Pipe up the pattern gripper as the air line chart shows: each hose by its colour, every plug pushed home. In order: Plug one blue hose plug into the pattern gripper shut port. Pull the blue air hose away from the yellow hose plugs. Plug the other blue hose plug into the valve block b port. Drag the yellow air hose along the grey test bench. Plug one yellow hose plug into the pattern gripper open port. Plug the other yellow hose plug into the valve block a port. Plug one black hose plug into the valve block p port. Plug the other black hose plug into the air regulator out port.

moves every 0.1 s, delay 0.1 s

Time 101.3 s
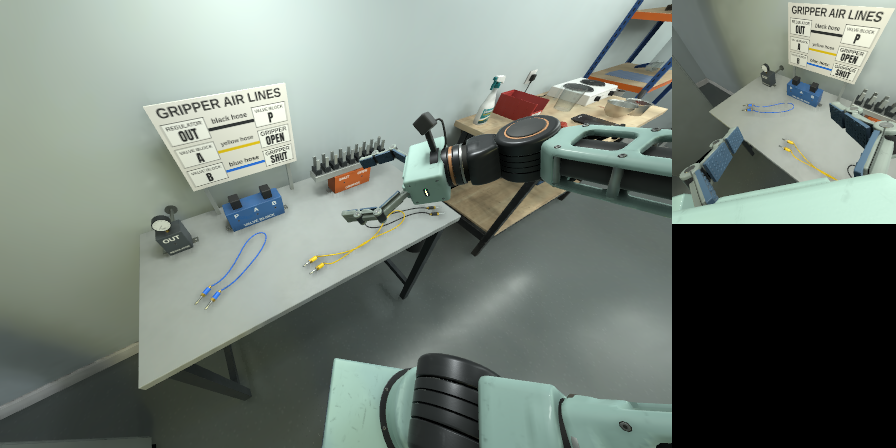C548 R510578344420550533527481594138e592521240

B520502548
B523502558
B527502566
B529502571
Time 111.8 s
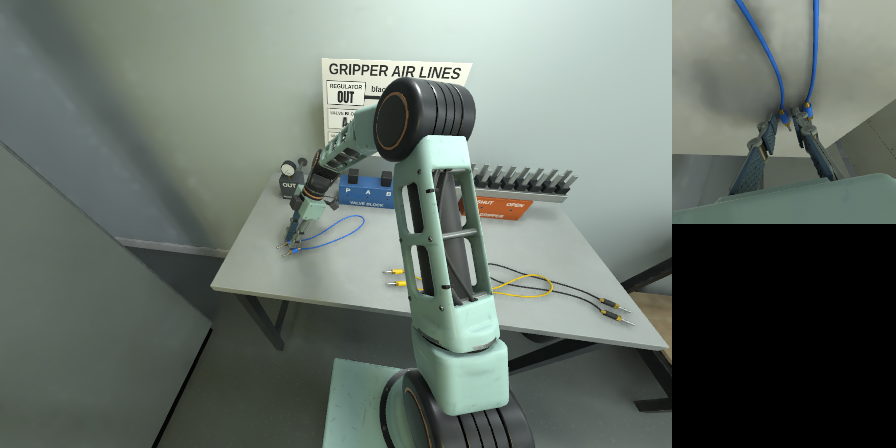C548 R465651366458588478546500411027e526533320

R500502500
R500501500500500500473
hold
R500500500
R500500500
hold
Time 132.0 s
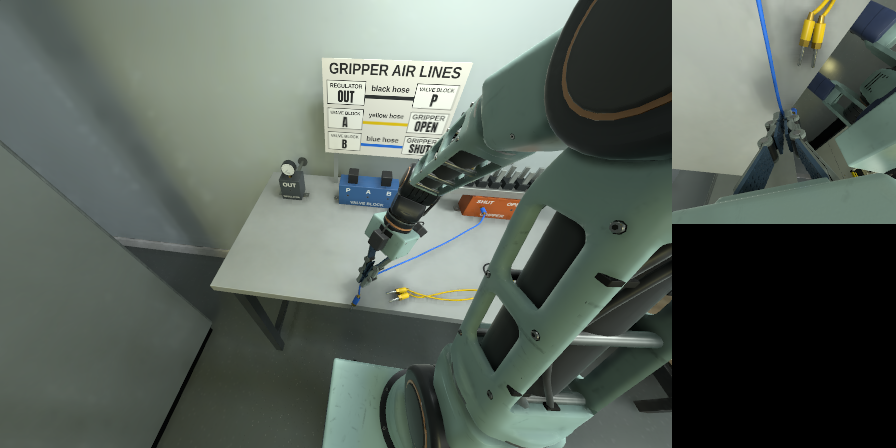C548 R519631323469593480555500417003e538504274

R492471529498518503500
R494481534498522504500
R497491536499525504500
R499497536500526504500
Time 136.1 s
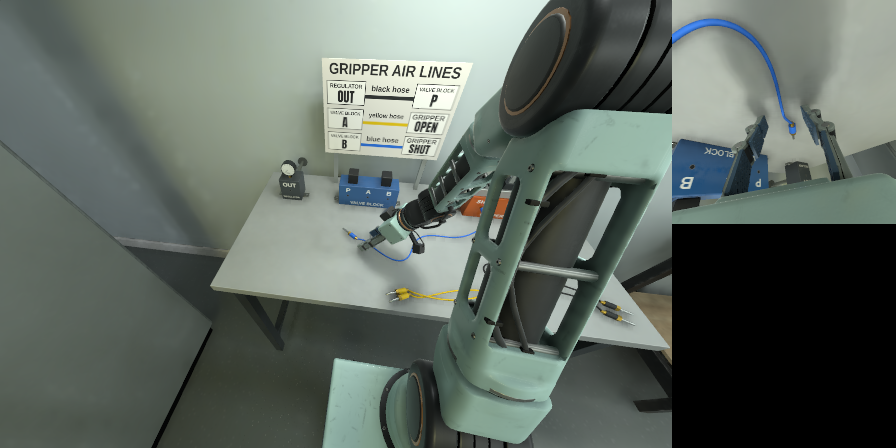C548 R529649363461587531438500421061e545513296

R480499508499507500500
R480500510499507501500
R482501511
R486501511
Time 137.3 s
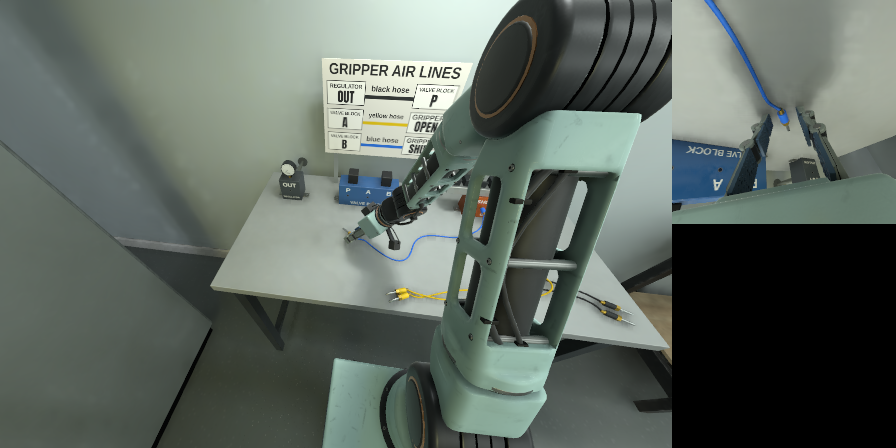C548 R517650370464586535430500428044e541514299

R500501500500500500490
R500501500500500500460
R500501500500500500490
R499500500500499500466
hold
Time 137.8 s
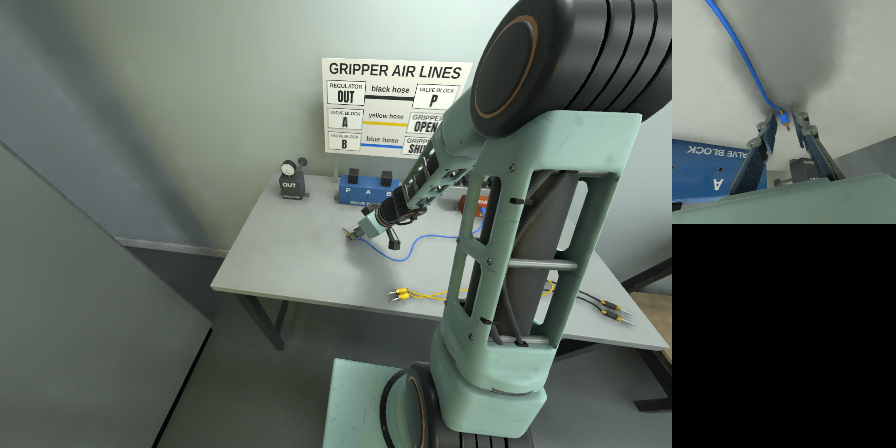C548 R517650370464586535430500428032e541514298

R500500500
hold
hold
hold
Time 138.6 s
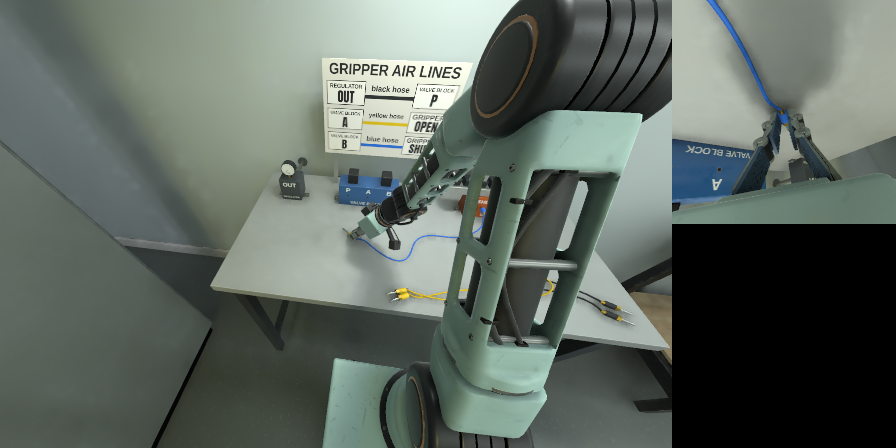C548 R517650370464586535431500428014e541513297

R510471506499506500500
R516470508500512500500
R518476509500515500500
R518485509500517501500
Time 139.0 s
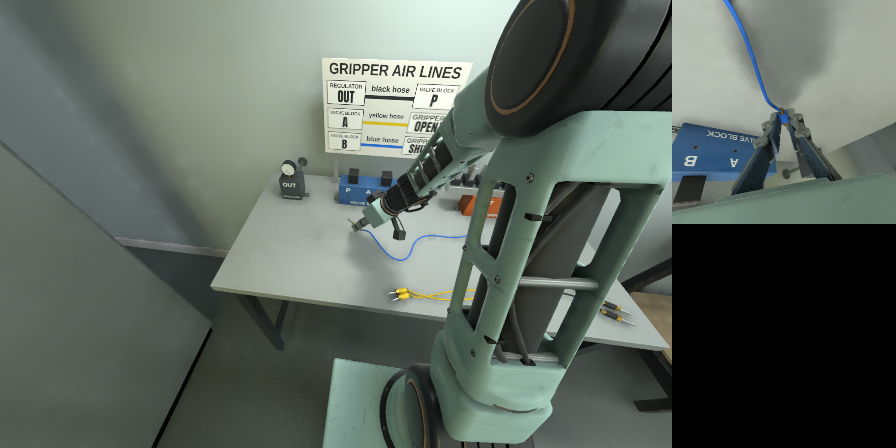C548 R523638373469587539422500438014e538509288

R518491510500517501500
R517494509500517500500
R517497508500517499500
R516499508500518500500
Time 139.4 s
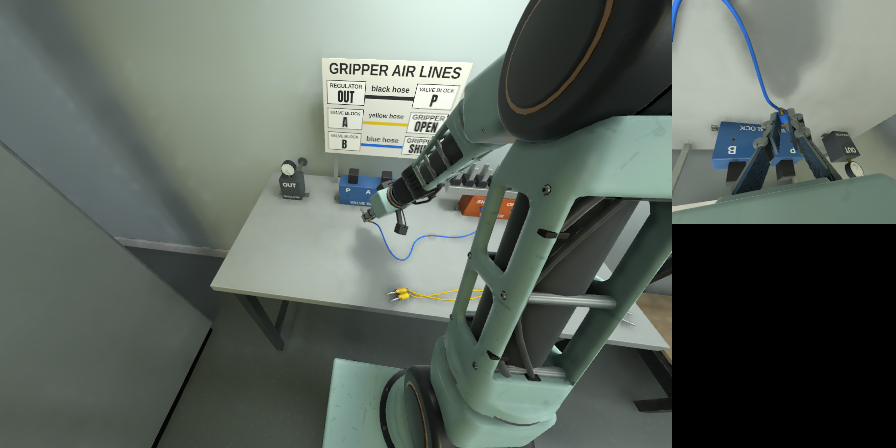C548 R530634377479587546408499460014e537508285

R516500508500518500500
R516501509500517500500
R515503510500517500500
R515505511499517500500
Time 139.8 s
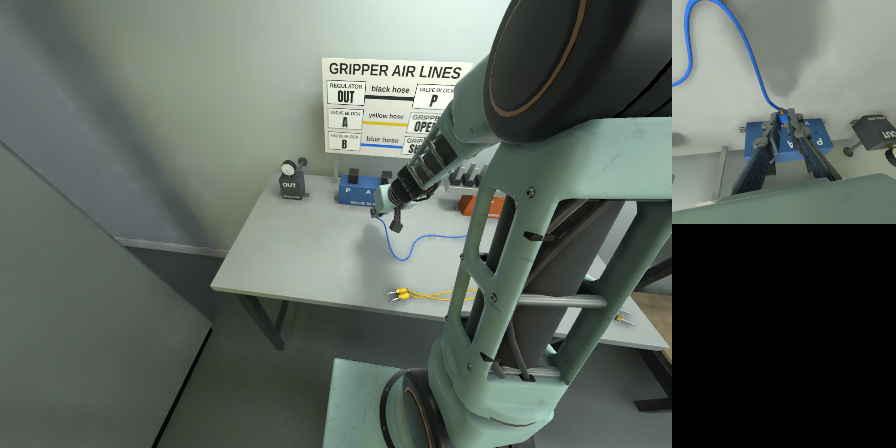C548 R538634381492587550401500485014e534508287

R513507513499516500500
R512509515500515500500
R509511514500511500500
R505511512500508500500
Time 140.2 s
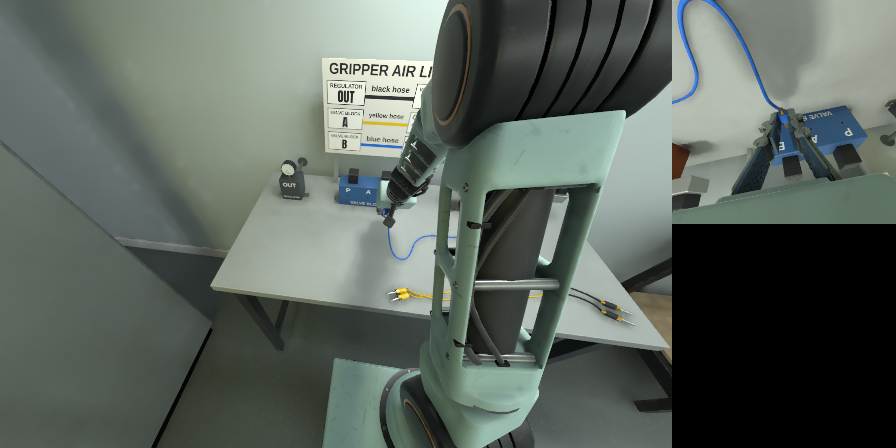C548 R543637387504587550400500508014e526512294

R502507507
hold
hold
hold
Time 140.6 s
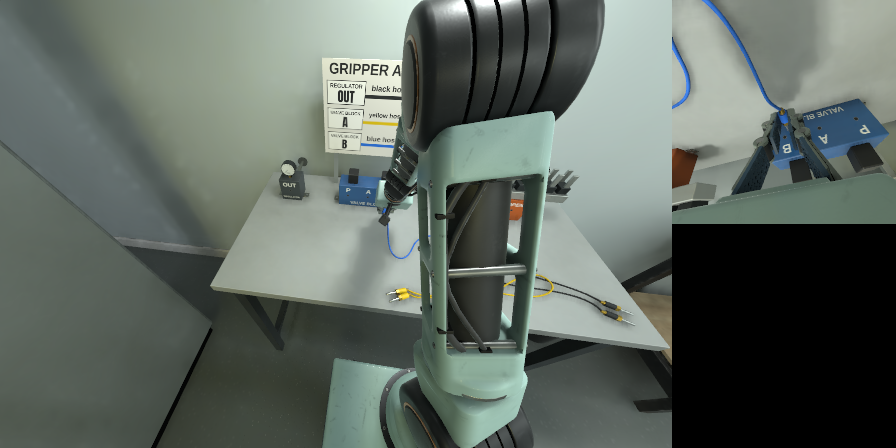C548 R544639389507587549401500513014e524514296

hold
R504500503e498502503
R509500506
R509500507
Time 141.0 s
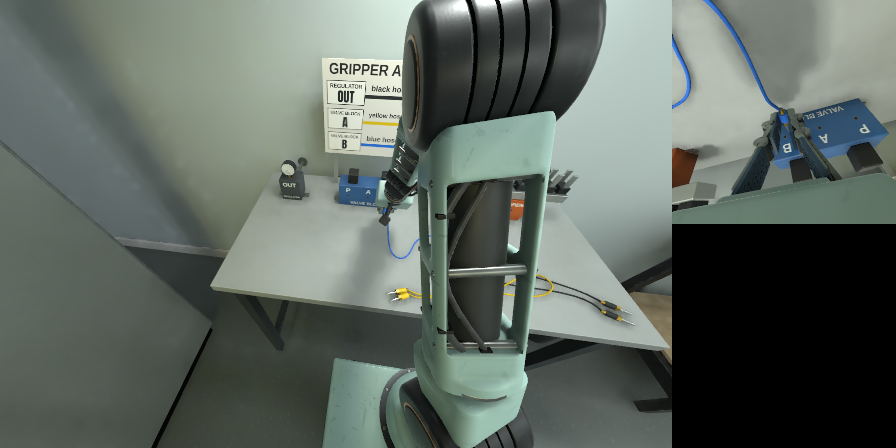C548 R545639390507587549401500513014e524514297

R508499507499500500500
R505500507
R502500507
R502500507
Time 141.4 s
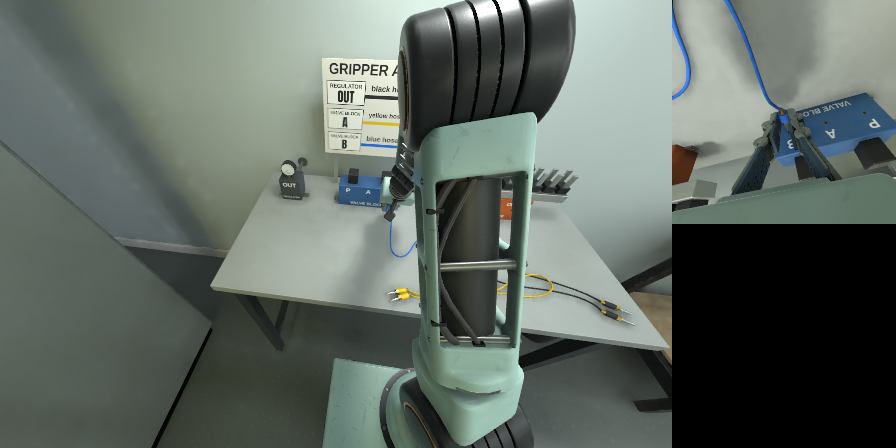C548 R548639393507587548401500513014e524516300

R501499507
hold
hold
hold
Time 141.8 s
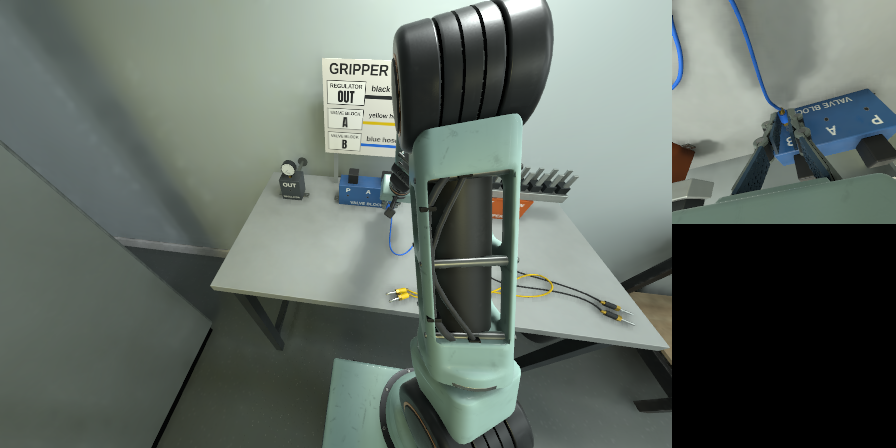C548 R549639395507587548401500513014e523517301

hold
R501500504
R501500507
R501500509
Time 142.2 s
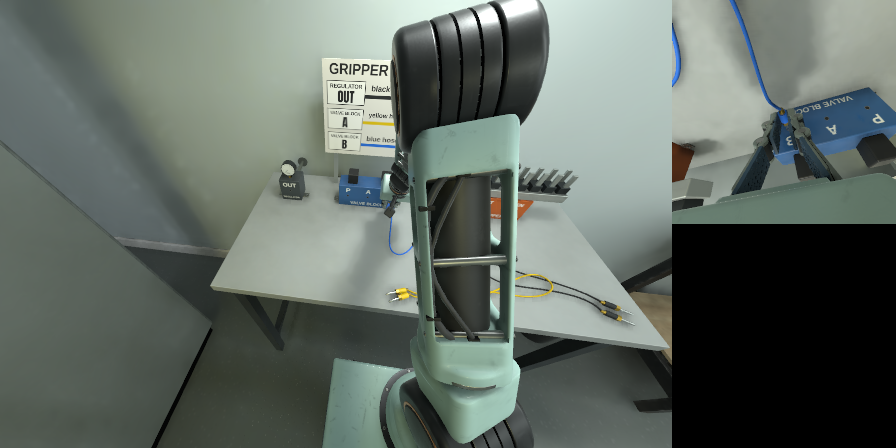C548 R549639396506587548401500513014e523517302

R501500509
R501500508
hold
hold
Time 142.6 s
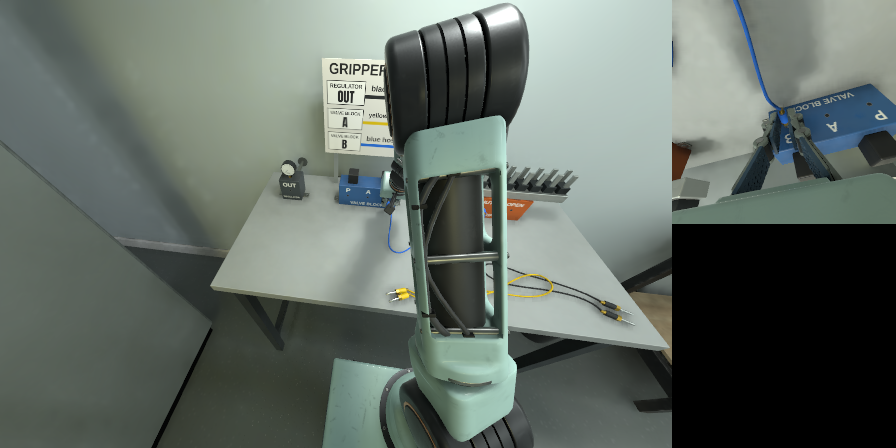C548 R549639398507588548401500513014e522518303

R501500507
R502500512
R502500516501500500500
R502499518
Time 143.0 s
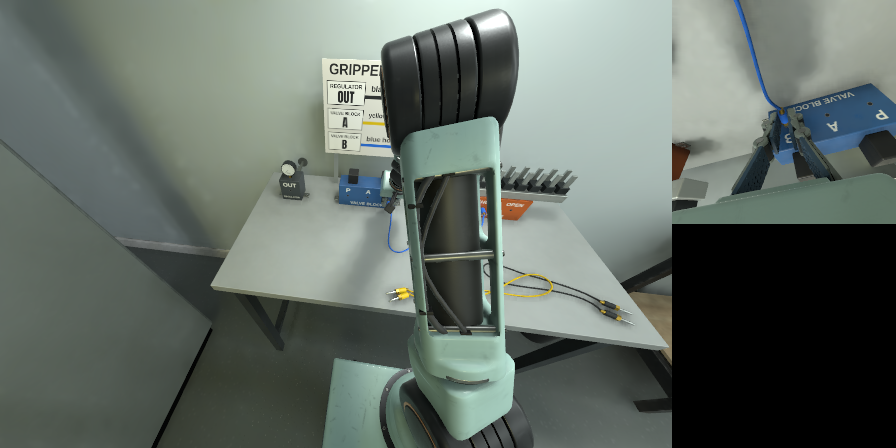C547 R549639400506588546401500513014e522520306

R502499517
hold
hold
R500499503
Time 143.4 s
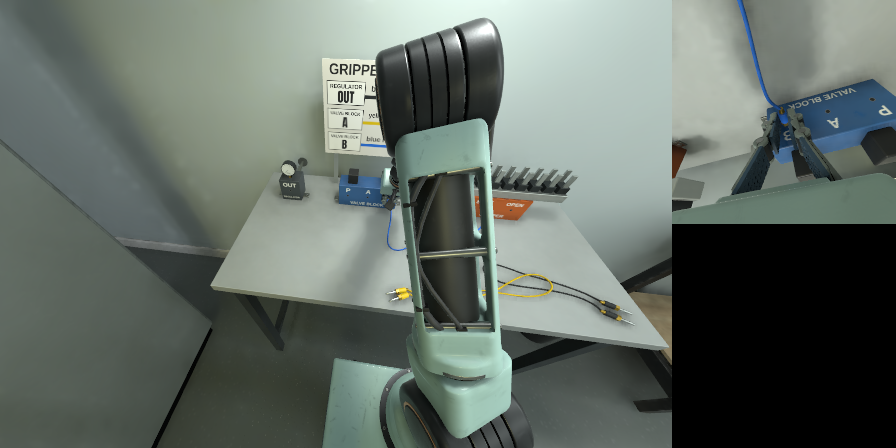C548 R550639402506588547401500513014e521521306

R500499499
R500499498
R500499498
hold
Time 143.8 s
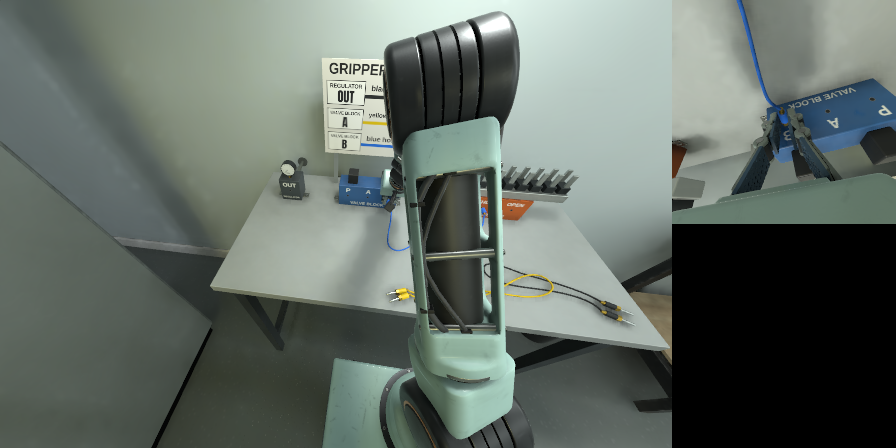C548 R550639401506587548401500513014e523520304

hold
R500499499500500500513
R500499500
hold
R499499499
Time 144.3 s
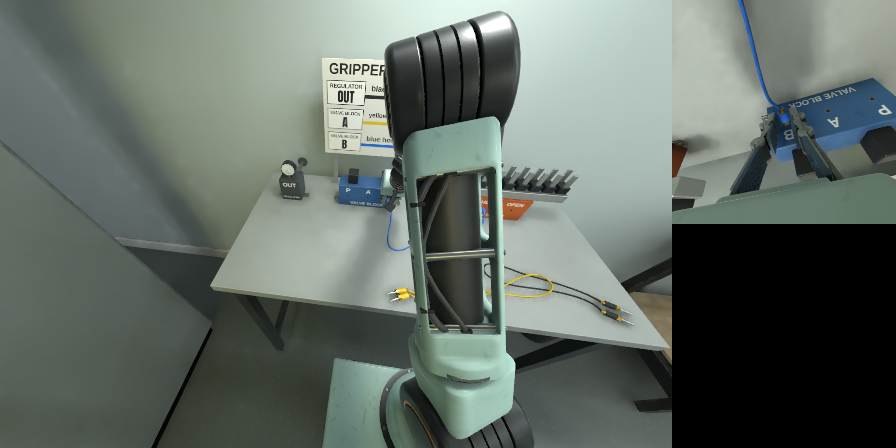C548 R550639401506587548401500513027e523520305

R499492492
R498482484
R498473474500496500500
R498470465500490500533
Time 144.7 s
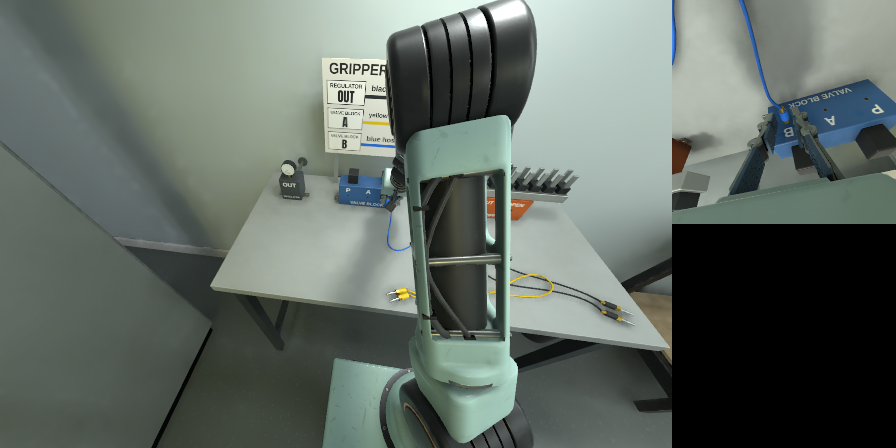C548 R549634396506587549401500512027e523514296

R501475460499482500500
R502483458499474499500e528483463
R502491460499470499500
R502496462499469499500
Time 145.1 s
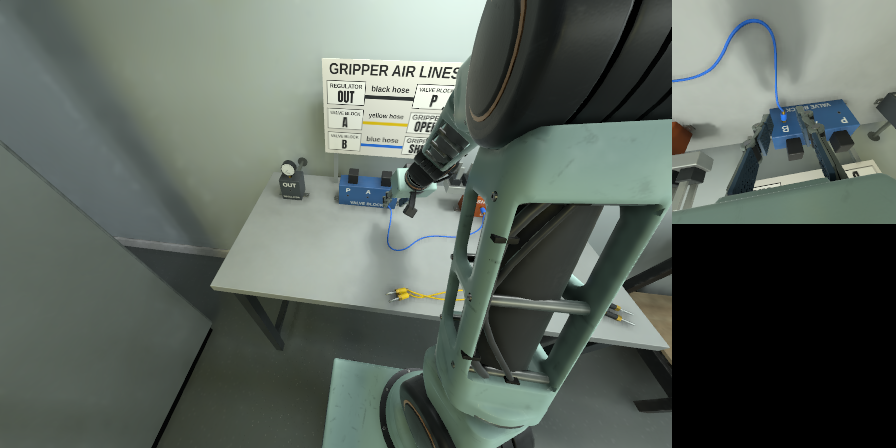C548 R549624379491588548402500482055e534506280

R503498464498469498500
R503499465498469498500
R503500463498469499500
R503501463499469499500
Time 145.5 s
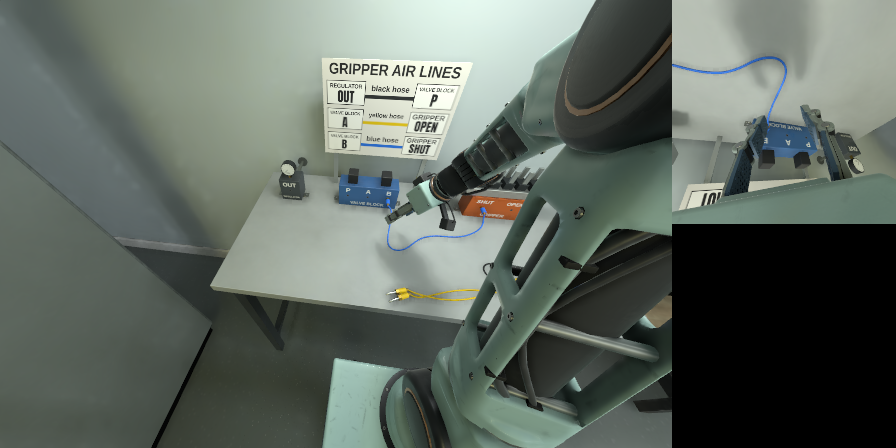C548 R550623363473589537420501440060e540505275

R503503464499469498500
R504505464499469498500
R504508463499469498500
R504510463499469498500
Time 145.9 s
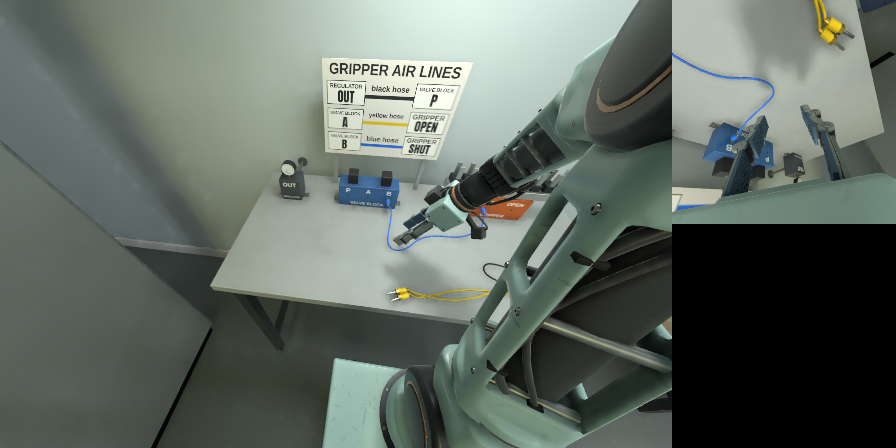C548 R551624347461590521455501411060e542505275

R503512462499469498500
R503514463499470498500
R503516465499471498500
R503516468499473498500
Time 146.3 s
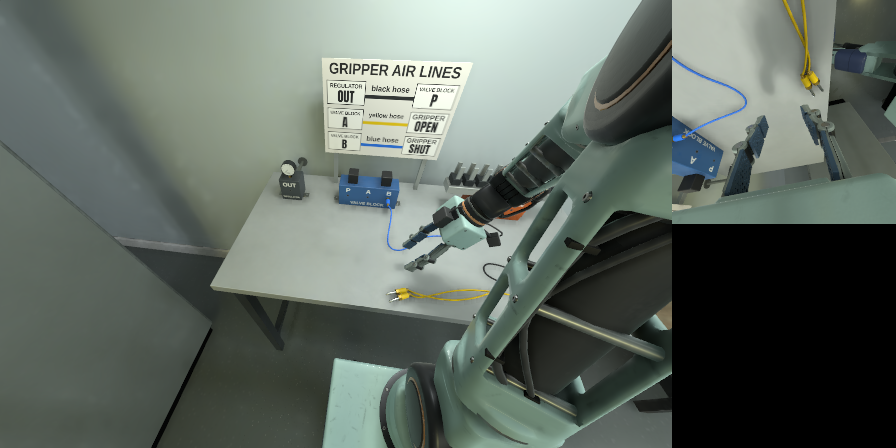C548 R552629331457590501499501400060e544506278

R502514475499479498500
R502510483500486498500
R501505491500493499500
hold
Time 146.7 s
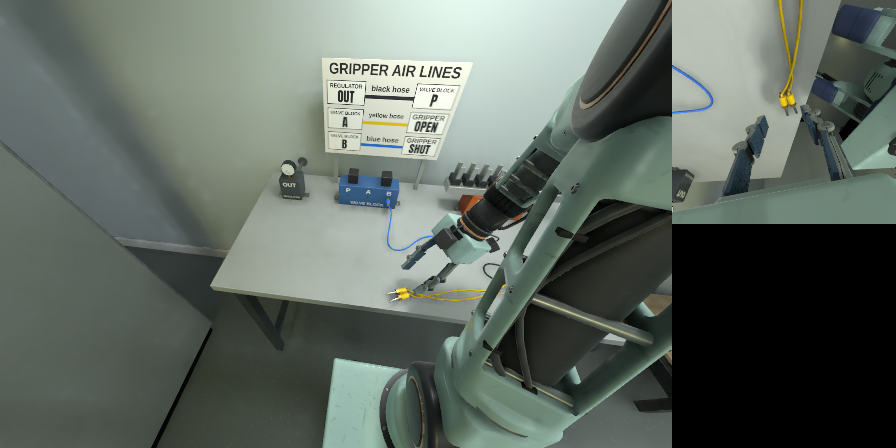C548 R553635321460591489527501404060e544506280

hold
hold
R504503499500504499467
R508507498500509499500
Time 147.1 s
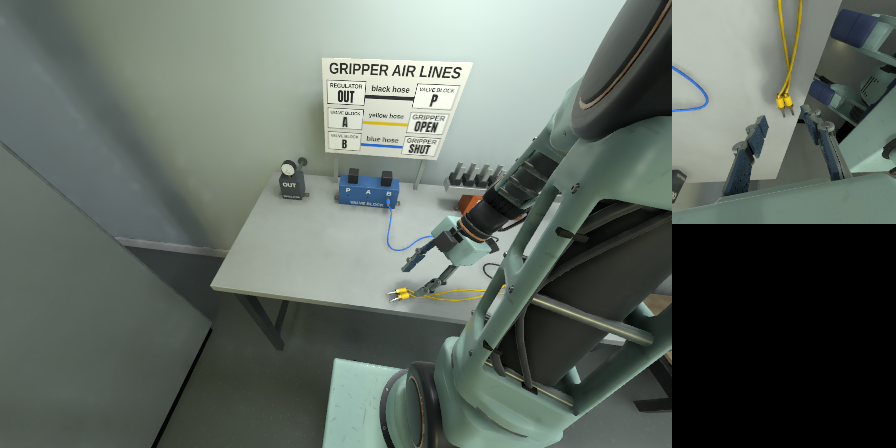C548 R553635321461591489527500404059e544506280

R512511496500514499500
R513513495500517499500
R514514495500517498500
R514515495500516498500
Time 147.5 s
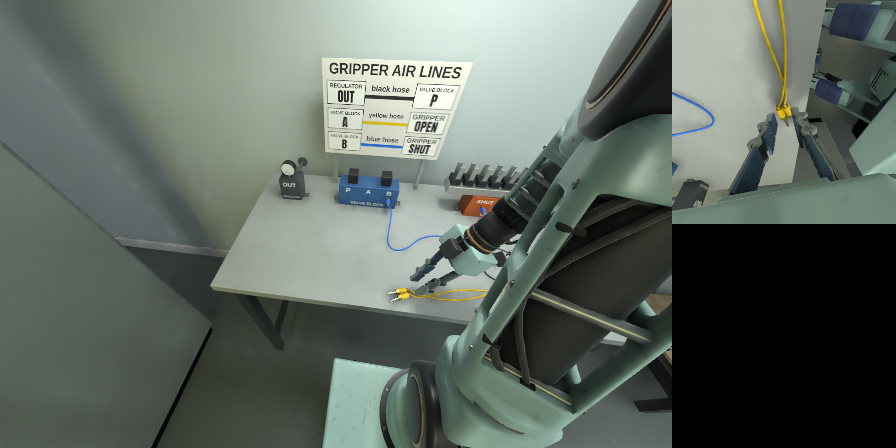C548 R558640319461592498506500400027e546507281

R511517496500513499500
R507518498500509499500
R504517499e503506516
R501513499
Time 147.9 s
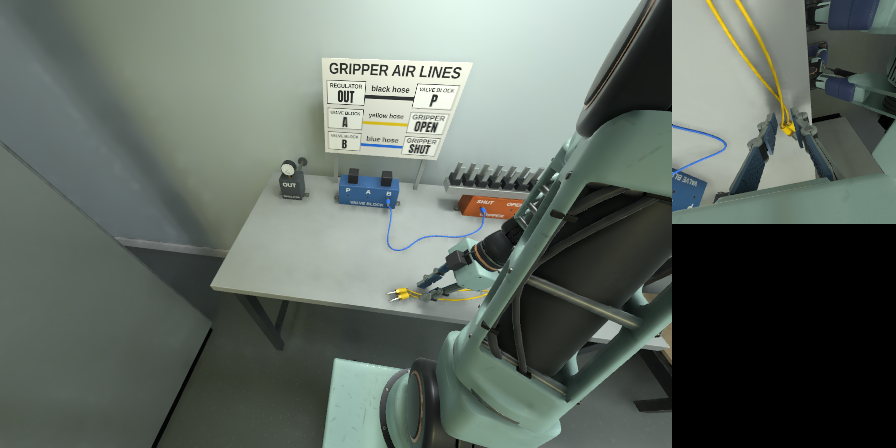C548 R562647317463593504489500401027e549509286

R500507500
hold
R500503500500500500473
hold
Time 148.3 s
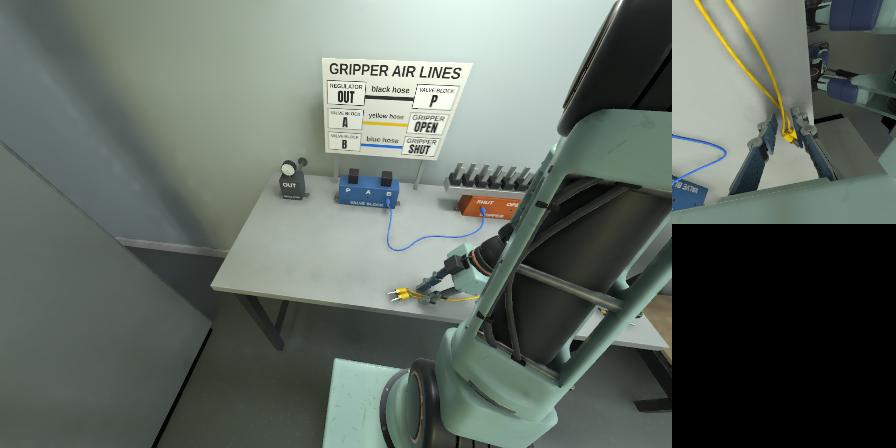C548 R562649317463593504489500401027e549510288

hold
R500502503
hold
hold
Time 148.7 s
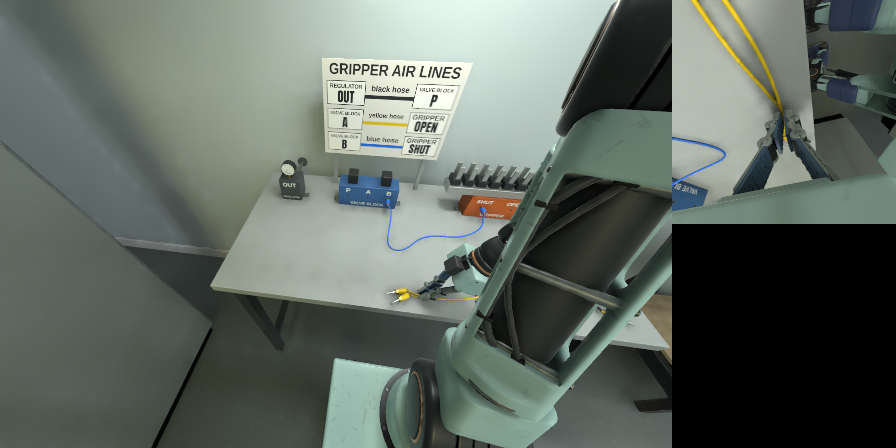C548 R562650317463593504489499401004e549510288

R499499501
R499489504
R498478507
R494470511500501500500
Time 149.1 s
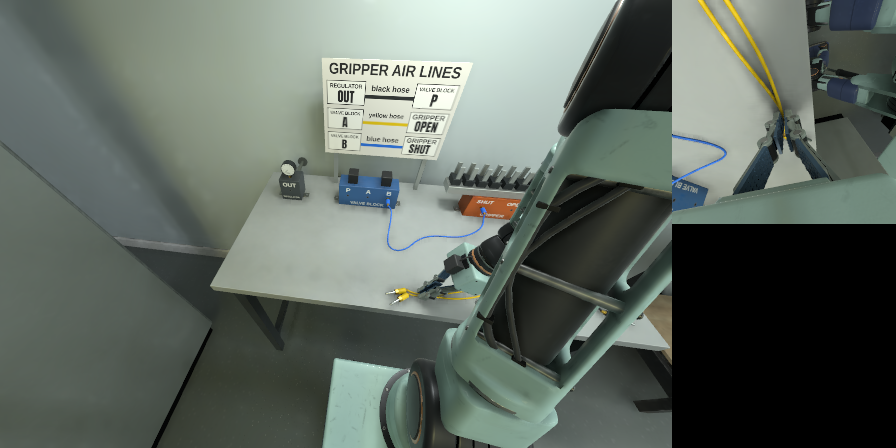C548 R562646318463593504489500401004e547508283

R487469514500502501500
R474476520500504503500
R461483524500507505500
R455488527501508505500
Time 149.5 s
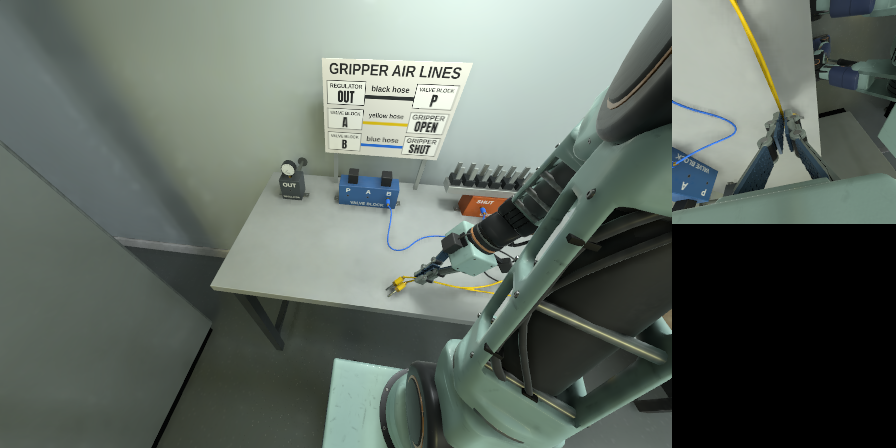C548 R554635326461592506484500401004e543505275

R454489528502509505500
R455491531502509505500
R457494533501508504500
R459497537501508504500
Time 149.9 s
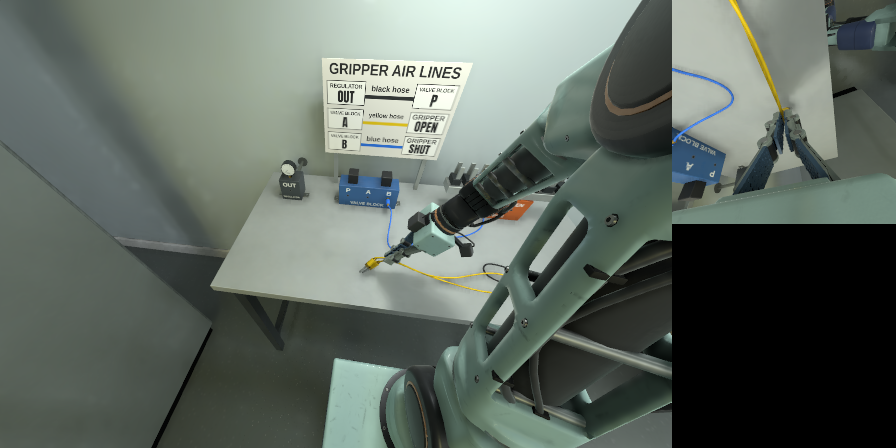C548 R534631339458590512471500404004e539504274

R460499539502508504500
R461500540502508503500
R464502539502508502500e486507521
R472507533502507502500
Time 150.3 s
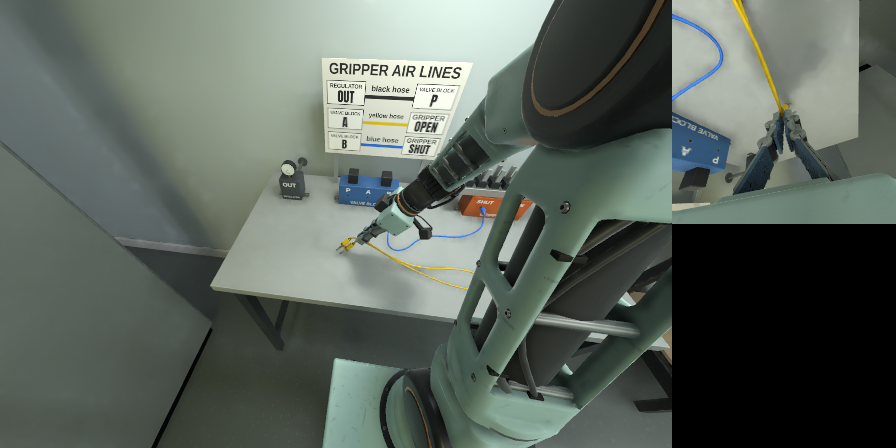C548 R517631356456588518460499408004e534507283

R481513525502506502500
R495519512501504502500
R507524501
R512526495
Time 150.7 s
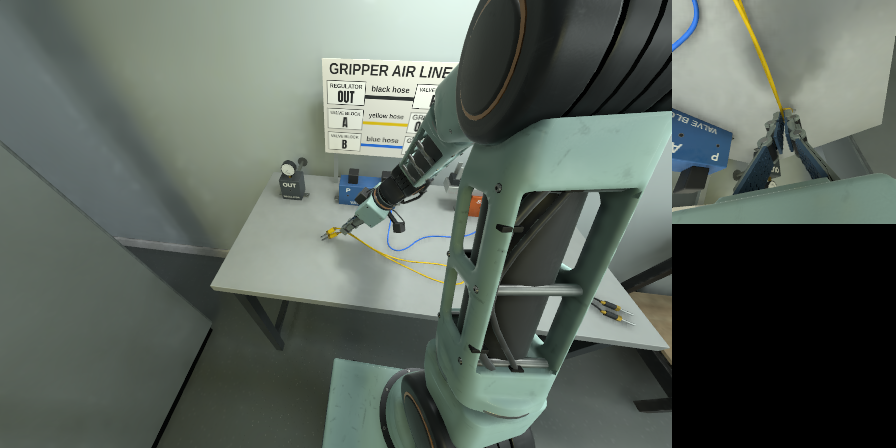C548 R511638364456587522454499411004e533511292

R511525495
R507522496
R505519498
R503511499
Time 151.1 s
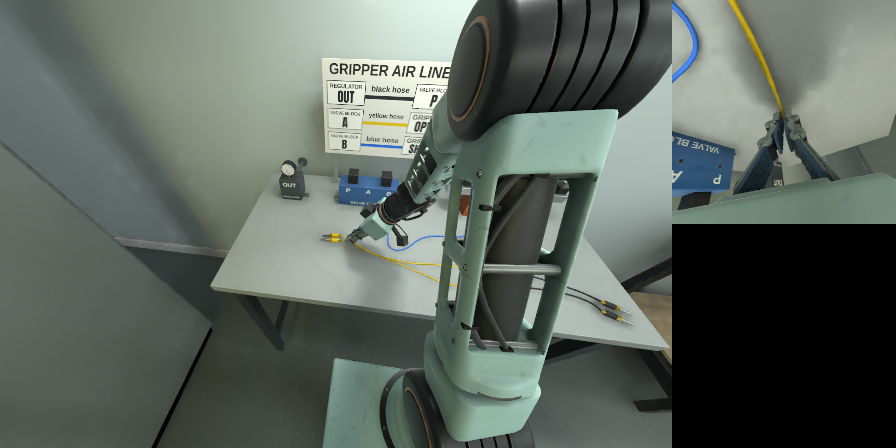C548 R514648362455587523454499411004e535514298

hold
hold
hold
hold
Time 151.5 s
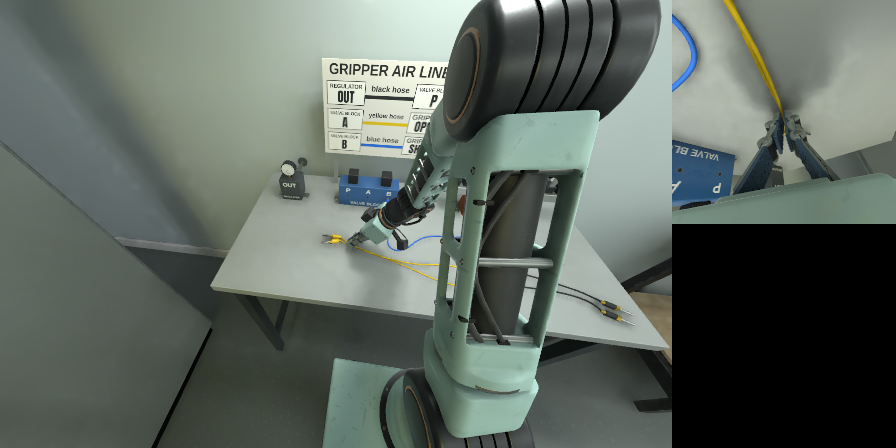C548 R515650362456587523454500411004e535515299

hold
R500500500500500500523
hold
hold
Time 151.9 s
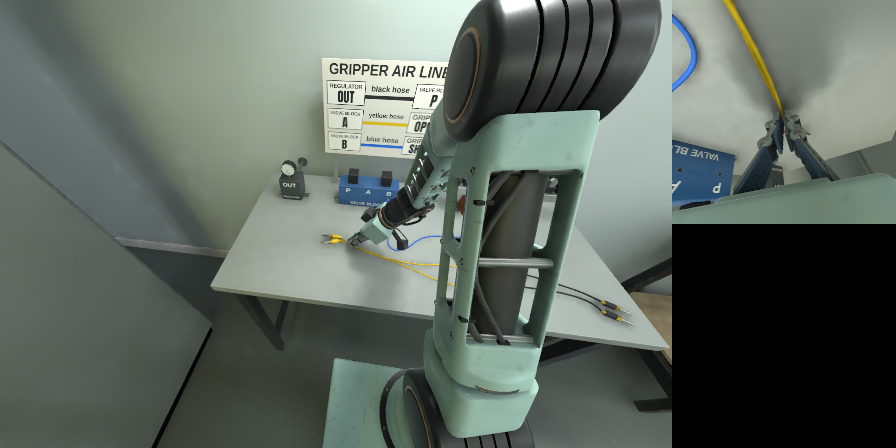C548 R515650362456587523454500411008e535515299

hold
hold
hold
hold
